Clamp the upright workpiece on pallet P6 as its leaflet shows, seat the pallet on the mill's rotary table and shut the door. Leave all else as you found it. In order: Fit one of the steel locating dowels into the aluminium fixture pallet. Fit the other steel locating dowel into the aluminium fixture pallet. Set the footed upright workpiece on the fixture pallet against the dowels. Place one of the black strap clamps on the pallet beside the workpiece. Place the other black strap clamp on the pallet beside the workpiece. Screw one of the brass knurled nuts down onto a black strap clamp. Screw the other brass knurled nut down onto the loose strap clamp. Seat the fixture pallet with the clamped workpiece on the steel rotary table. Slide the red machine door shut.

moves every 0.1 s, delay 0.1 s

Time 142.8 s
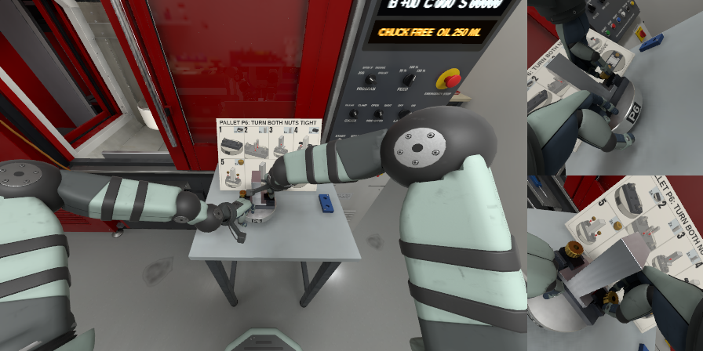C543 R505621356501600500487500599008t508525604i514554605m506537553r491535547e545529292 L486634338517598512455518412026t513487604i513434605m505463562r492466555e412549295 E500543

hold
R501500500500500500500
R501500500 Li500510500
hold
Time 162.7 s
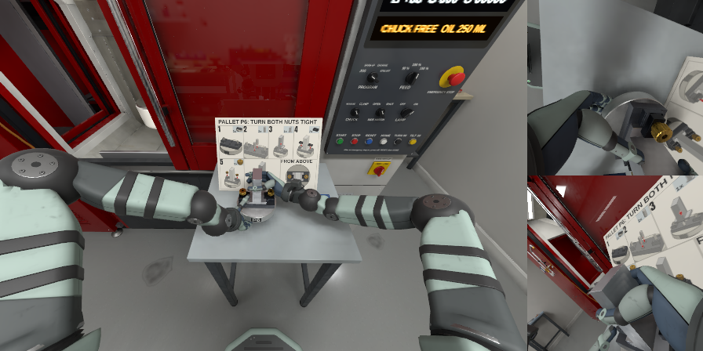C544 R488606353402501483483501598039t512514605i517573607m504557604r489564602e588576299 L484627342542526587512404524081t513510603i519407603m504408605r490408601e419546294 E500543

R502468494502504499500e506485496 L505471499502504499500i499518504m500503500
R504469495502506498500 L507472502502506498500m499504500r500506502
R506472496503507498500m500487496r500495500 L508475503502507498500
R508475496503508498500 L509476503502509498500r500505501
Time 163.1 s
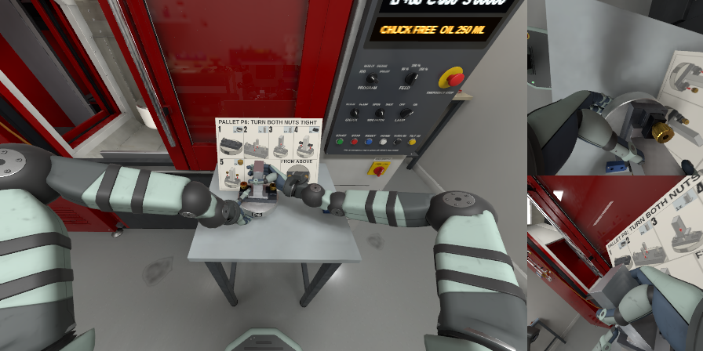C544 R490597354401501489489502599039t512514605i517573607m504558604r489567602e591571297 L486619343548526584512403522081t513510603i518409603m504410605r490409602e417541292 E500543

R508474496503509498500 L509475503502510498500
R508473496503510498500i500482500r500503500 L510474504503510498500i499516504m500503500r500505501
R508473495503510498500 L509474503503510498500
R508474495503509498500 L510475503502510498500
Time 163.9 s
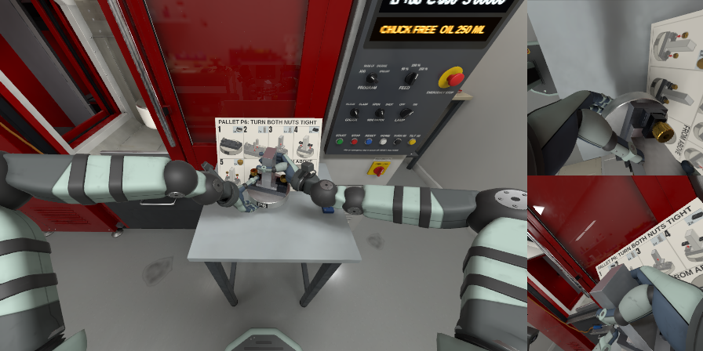C544 R498585355401503514514501599039t512514605i516573607m503557604r490564601e598561291 L492607345568524569516403518081t513510603i518409603m503410605r490410602e411539287 E500543

R503481496502505498500 L507481501502506498500
R502482496502504498500 L506482501502505498500
R502484495502504498500m501488497r500496500 L505484501502504498500m500502501r500504502
R500486496502503498500r500494500 L505486501502503498500
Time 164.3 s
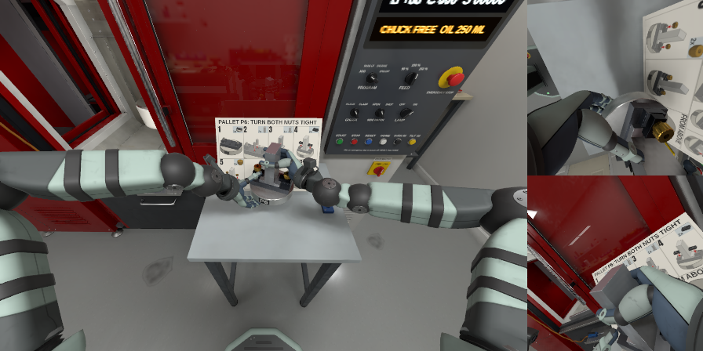C544 R501581355402504522522500598039t512514605i516573607m503557604r490567602e600558289 L494603346573523564516403517081t513510603i518409603m503411605r490410602e411539286 E500543

R499487496502502498500 L504487500
Ri501483500m501487496r500503500 L504489500501501499500
R498490495 L503490499501501499500
Lr500504501
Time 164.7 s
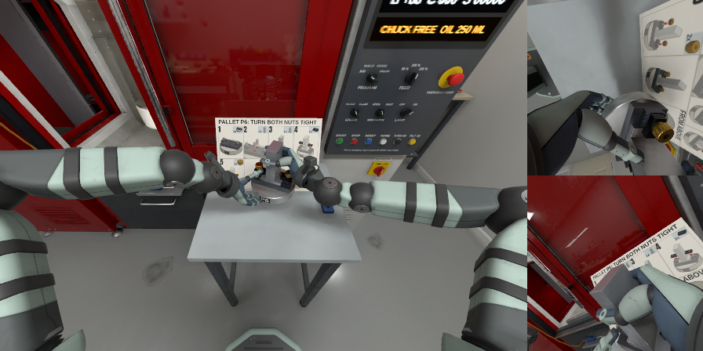C544 R501579356403504524524500597039t512514605i516573607m503558605r490566602e600557288 L495602346575523562516403517081t513510603i518409603m503410605r489410603e411538286 E500543

Rr500496500
Rr500494499 Lm499503500
hold
Rr500503500
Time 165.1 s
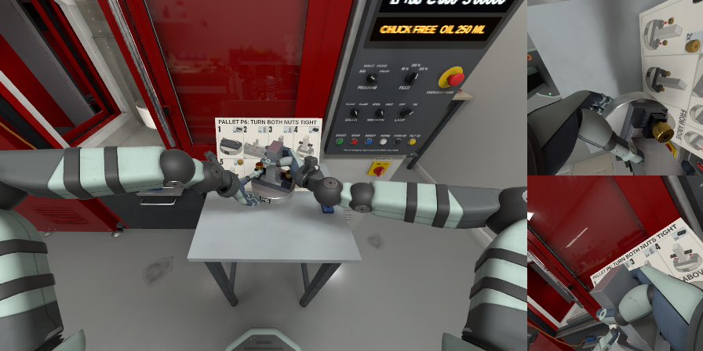C544 R502579356403504524524500597039t512514605i516573607m503558605r490564601e600557288 L495602346575523562516403517081t513510603i518409603m503410605r489410602e411538286 E500543

Lr500504500
hold
Rm501488496r500496500
Rr500494500 Lm500502501r500504501
hold
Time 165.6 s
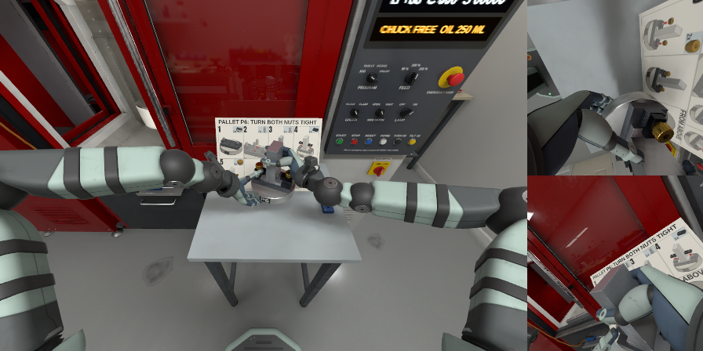C544 R502579356403504524524501597039t512514605i516573607m503558605r490565602e600557288 L494602346575523562516403517081t513510603i518409603m503410605r489410602e411538286 E500543

Rr500503500
R497489495 L502489499
R496483495e497490501 L502484499m501503500e500495502
R496475495m501488497r500496500e497481501 L502475499e500486502
R497467495t504533493i500482500m501489496r500494499e497474501 L502467498e501478501
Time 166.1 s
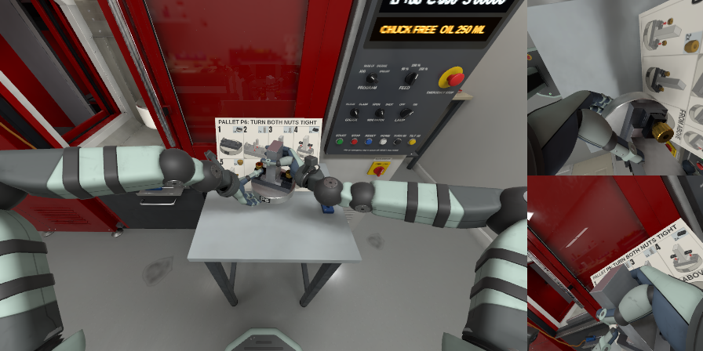C544 R502579355403505524524501597039t512514605i516573607m503558605r490567602e600557287 L494602346575523562517403517081t513510603i518409603m503410606r489410602e410538285 E500543

R497462495e497470500 L503462498e502475499
R497465495r500503500e497472500 L503465498r500504502e502477500
R497468495e497474501 L503468499e502479501
R497471495e497475502 L502471499e502479502
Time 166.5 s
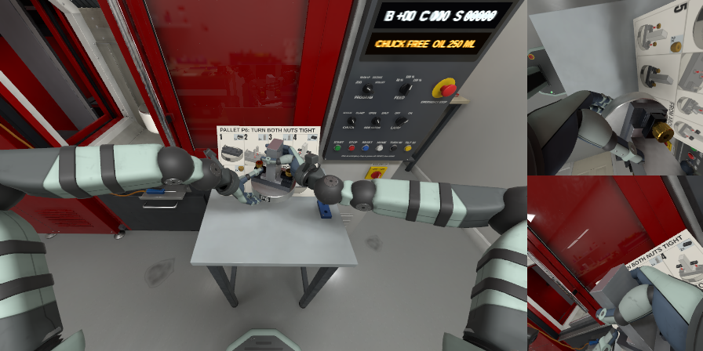C544 R502577356403504524524500597039t512514605i516573607m503558604r490564601e600556287 L494600346575523562516403516081t513510603i518409603m504410605r489410602e410538285 E500543

R496469496t503533493r500496500e497474501 L503470499e502478501
R496471495r500494500e497475502 L503471499e502479501
R496476495e497479503 L503476498m500502500e502482503
R497485494r500503500
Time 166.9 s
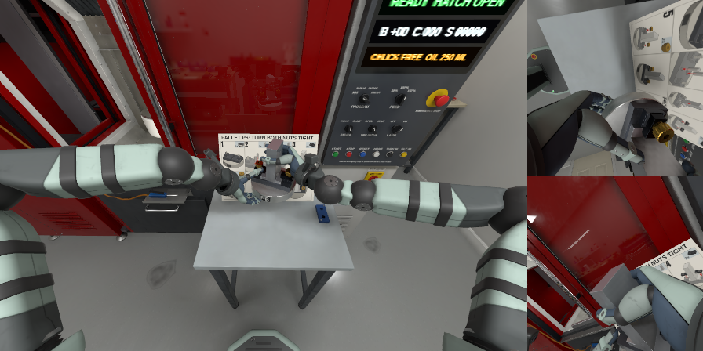C544 R502578356403504524524500597039t512514605i516573607m503558604r490565602e600556287 L494600346575523562516403517081t513510603i518409603m504410605r489410603e410538285 E500543

hold
hold
Ri501481500r500496500 Lr500505501
Rt503533493r500494499 Lm499503500
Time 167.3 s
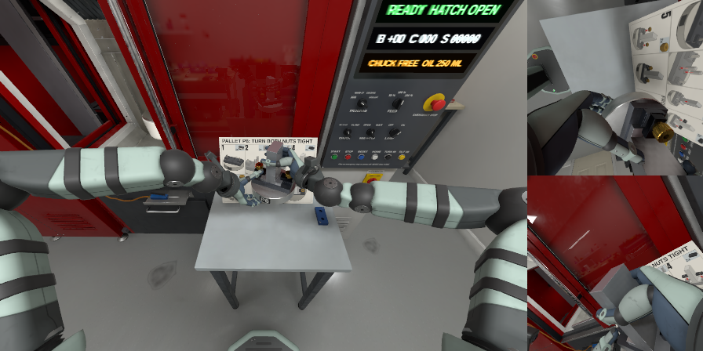C544 R502580355403504524524500597039t512514605i516573607m503558604r489567602e600557287 L494602346575523562517403517081t513510603i518409603m504410605r489410603e410539286 E500543

Lr500505500
Rr500503500
L502490498
Lr501504501
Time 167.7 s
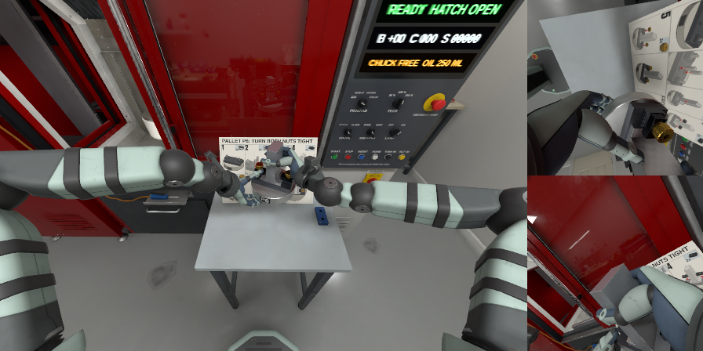C544 R502579355403504524524500597039t512514605i516573607m503558604r489564601e600557287 L495602346575523562517403517081t513510603i518409603m503411605r489410602e410539286 E500543

Rr500496500 Lm500502501
Rr500494500 B500505500
B499513499
Rr500503500 B499523499
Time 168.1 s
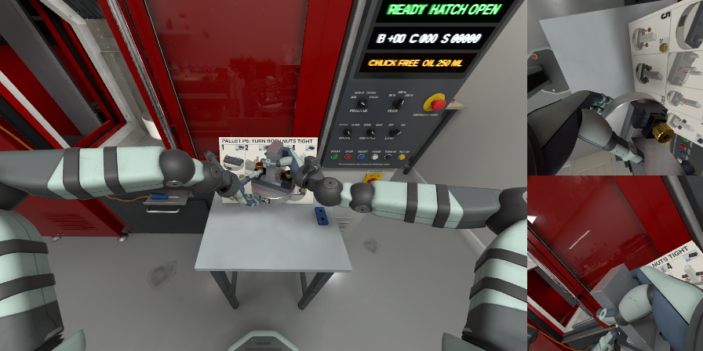C544 R501579355403504524524501597039t512514605i516573607m503558604r489565602e600557287 L494602346575523562517403517081t513510603i518409603m503410605r490410602e410539286 E500543

Lr500504502 B498532499
B498540498
Rm501490497r500496500 Lm501502500 B498548498
Rr501494499 B498554498
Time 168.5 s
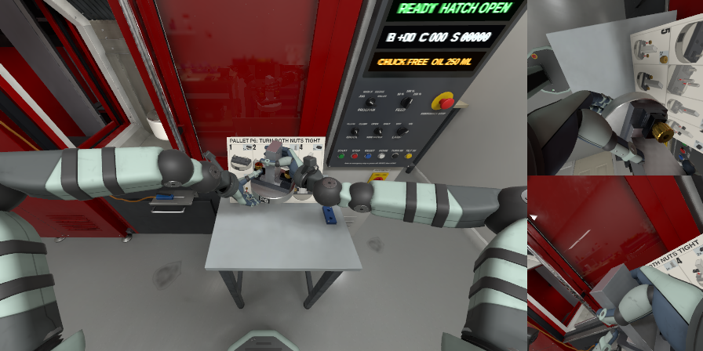C544 R501579355403504524524501597039t512514605i516573607m503558604r489567602e599557288 L493602346575523562517403517081t513510603i518409603m503410605r489410602e408539285 E500543

Rr500496500 B497559497
Ri501481500r500503500 B497562497
B497566497
B497568497
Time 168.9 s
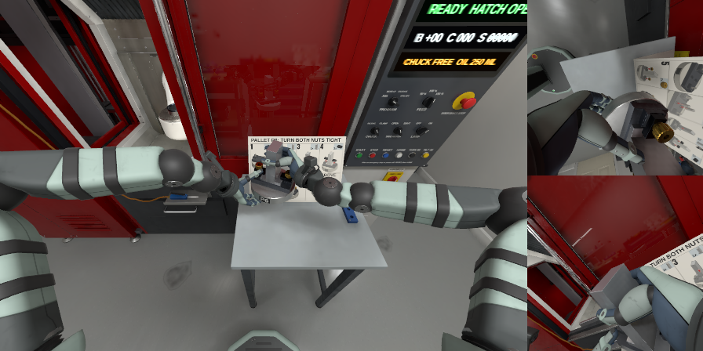C544 R501579355403504524524500597039t512514605i516573607m503558604r489565602e600557287 L494602346575523562517403517081t513510603i518409603m504410605r490410602e410539285 E500543

Rr500496500 B496569496
Rr500494500 B497567497
Lm499503500r500504501 B497566497
Ri501481500r500503500 B497562497
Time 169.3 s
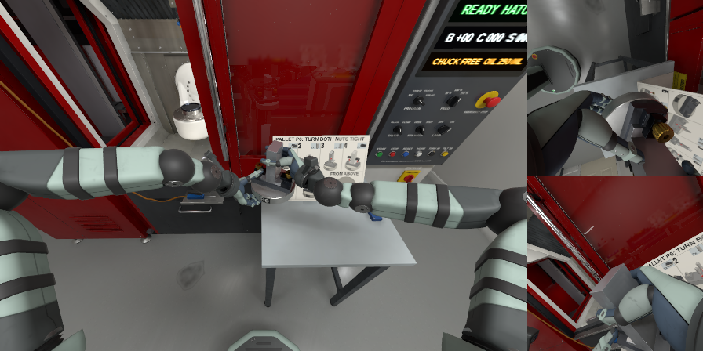C544 R502579355403505524524500597039t512514605i516573607m503558604r489565602e601557287 L494602346575523562516403517081t513510603i518409603m504410605r490410602e411539286 E500543

B497557497
B497552498
Rr500496500 B498545498
Rr500494499 B498537498
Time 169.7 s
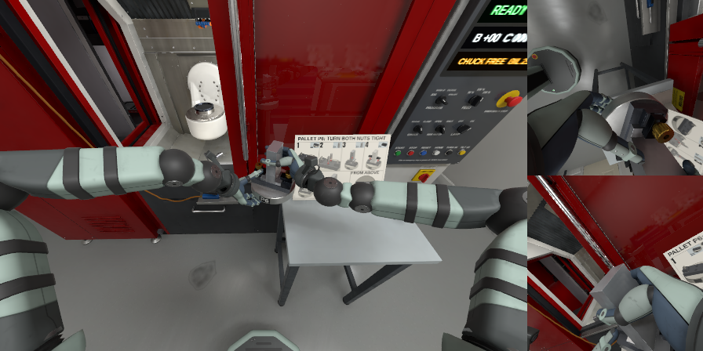C544 R502579355403505524524501597039t512514605i516573607m503558604r489567602e601557287 L495602346575523562516403517081t513510603i518409603m503410605r490410602e411539286 E500543

Lm500502501 B499529498
Rr500503500 Lr500504500 B499520499
B500511500
B501505500
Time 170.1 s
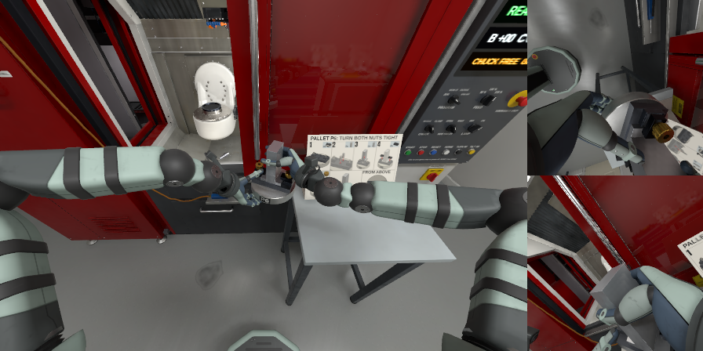C544 R502579355403505524524500597039t512514605i516573607m503558604r489565601e602557287 L495602346575523562516403517081t513510603i518409603m503410605r490410602e412539286 E500543

Rr500496500 B504506499
Rr501494499 Lr500504501 B508512499
B513521499
Rr500503501 Li499516504 B517528499
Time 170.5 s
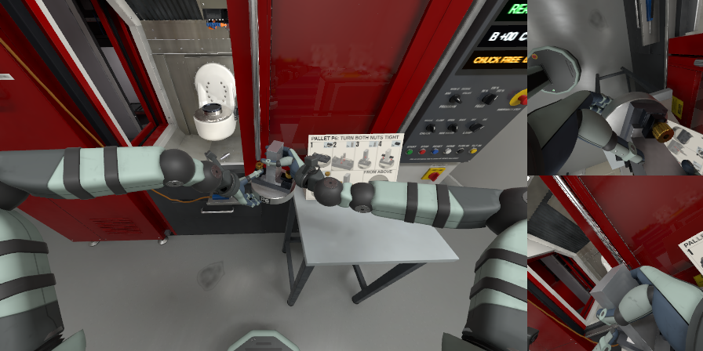C544 R501579356403504524524501597039t512514605i516573607m503558604r489565602e598557288 L494601346575524562517403516081t513510603i518409603m503410606r489410602e408539287 E500543

Lr501504502 B522535498
B526540498
Rr500497499 B529545497
Rr500495499 Lm500503500 B532550497
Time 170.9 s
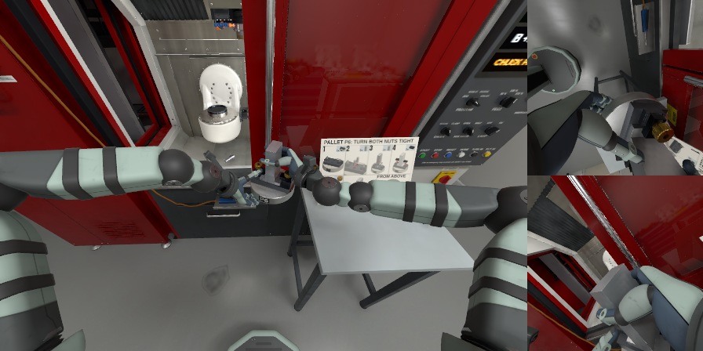C544 R501579356403505524524501597039t512514605i516573607m503558604r490567603e600557288 L494602347575523562516403517081t513510603i518409603m503410606r490410602e410539286 E500543

B534554496
Rr500502500 B537558496
B538560496
B540562497
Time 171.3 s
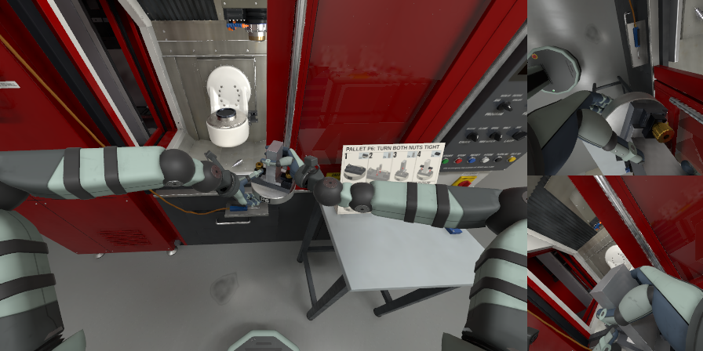C544 R501579356403504524524501597039t512514605i516573607m503558604r489565602e599557288 L494602346575523562517403517081t513510603i518409603m503410605r490410602e409539286 E500543

Rr500497500 B540562497
Rr500495500 Lm501503500r500505501 B540563496
B539561496
Rr500503500 B538560496
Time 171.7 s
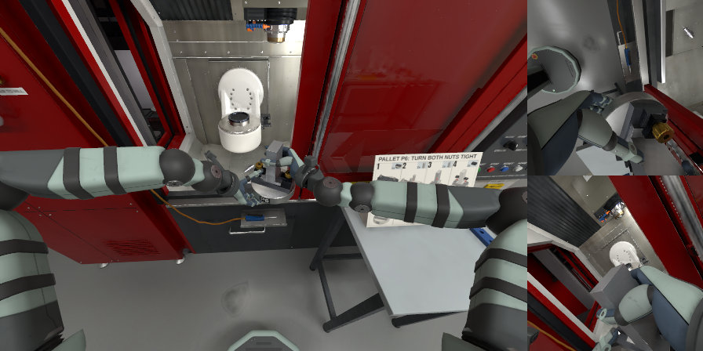C544 R502579355403505524524501597039t512514605i516573607m503558604r489565602e601557287 L495602346575523562516403517081t513510603i518409603m503410605r490410602e411539285 E500543

B536557496
Lm500502500r500504501 B534554497
Rm500490497r500495500 B532549497
B529546497
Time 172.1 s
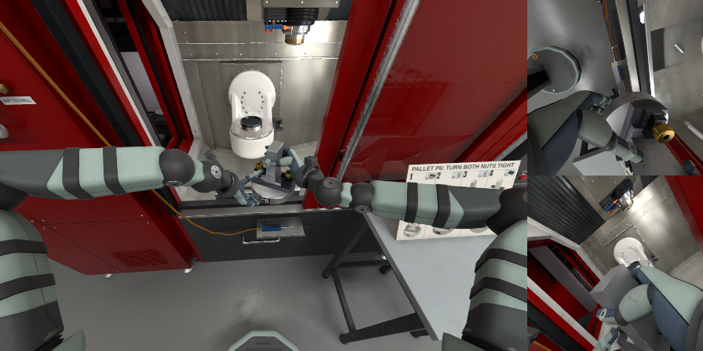C544 R502579355403505524524501597039t512514605i516573607m503558604r489567602e601557287 L495602346575523562516403517081t513510603i518409603m504411605r490410602e411539285 E500543

B525540497
Rr500503500 Lm499502501 B521533498
B518526499
B513520499
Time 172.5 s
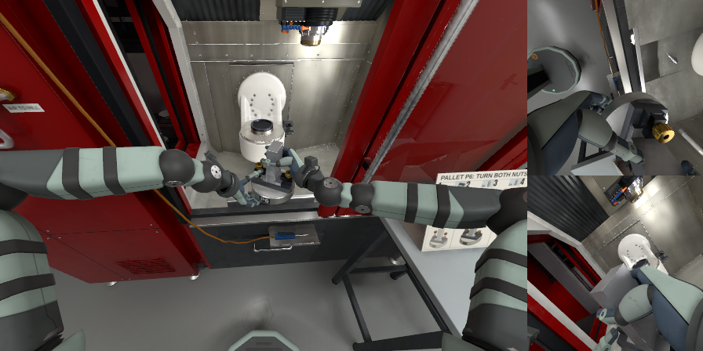C544 R502579355403505524524500597039t511514605i516573607m503558604r489565602e602557286 L495602346575523562516403517081t513510603i518409603m504410605r490410602e412539285 E500543

Rr500496500 B508513499
Rr500493499
Rr500496500
Rr500503500 Lm500503500
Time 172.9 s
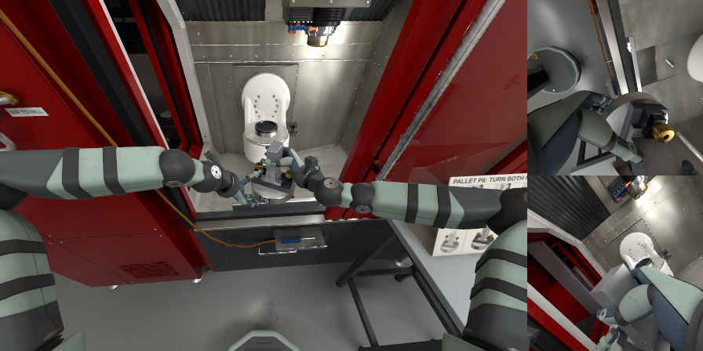C544 R502579355403505524524501597039t511514605i516573607m503558604r489565602e602557286 L495602346575523562516403517081t513510603i518409603m503410605r489410602e411539285 E500543

hold
hold
Rr500496500
Rr501493499
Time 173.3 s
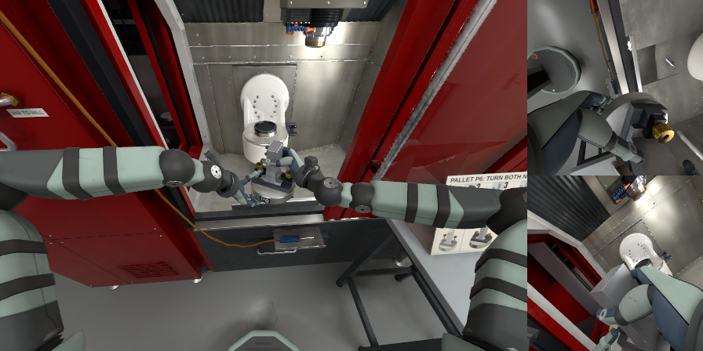C544 R501579355403504524524500597039t511514605i516574607m502558604r489567602e600557288 L494601346575523562517403517081t513510603i518409603m503410605r489410602e410539286 E500543

Rr500496500
Rr500503500
hold
hold
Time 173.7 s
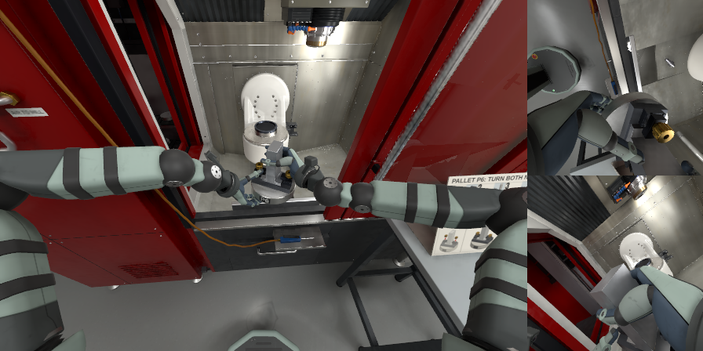C544 R502579355403504524524501597039t511514605i516573607m502558604r489565602e601557287 L494602346575523562516403517081t513510603i518409603m503410605r489410602e410539285 E500543

R500496497500500500500r500496500 L499499497500500500500
R499496497r500494499 L499499497
Rr500496500 Lm501502500
Rm501489496r500503500 Lr500503501
